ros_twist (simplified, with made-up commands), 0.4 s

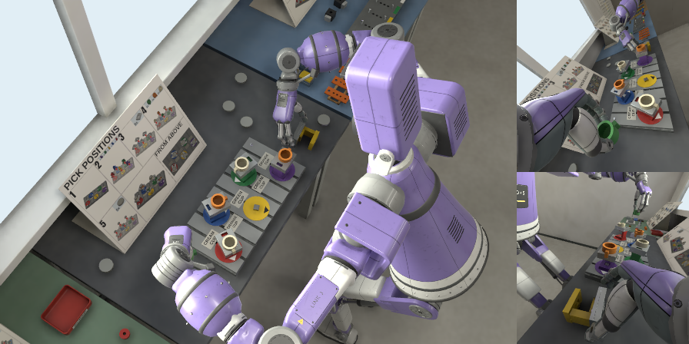R 397 -159 50, -43 -3 -90, -3 100 -1, 85, tips 15 -3 124, 24 97 126, 6 97 125, -10 40 66. L 428 380 181, 0 1 -100, -58 81 0, 31, tips 14 -22 124, 24 -68 125, 6 -68 125, -11 -43 55. Base. Camera 32 742 1623, 22 -40 -89, -85 -52 2

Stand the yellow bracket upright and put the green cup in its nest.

right_twist: {linear: {x: 0.002, y: -0.002, z: -0.004}, angular: {x: -0.03, y: 0.74, z: 0.09}}
right_gripper: {position: 0.085}
right_thumb: {thumb_x: 0.000, thumb_y: 0.000, thumb_z: 0.000}
right_index: {index_x: 0.000, index_y: 0.000, index_z: 0.000}
right_middle: {middle_x: 0.000, middle_y: 0.000, middle_z: 0.000}
right_ring: {ring_x: 0.000, ring_y: 0.000, ring_z: 0.000}
left_twist: {linear: {x: 0.000, y: 0.000, z: 0.000}, angular: {x: 0.00, y: 0.00, z: 0.00}}
left_gripper: {position: 0.016}
left_thumb: {thumb_x: 0.000, thumb_y: 0.000, thumb_z: 0.000}
left_index: {index_x: 0.000, index_y: 0.000, index_z: 0.000}
left_middle: {middle_x: 0.000, middle_y: 0.000, middle_z: 0.000}
left_ring: {ring_x: 0.000, ring_y: 0.000, ring_z: 0.000}
cmd_vel: {linear: {x: 0.000, y: 0.000}, angular: {z: 0.000}}
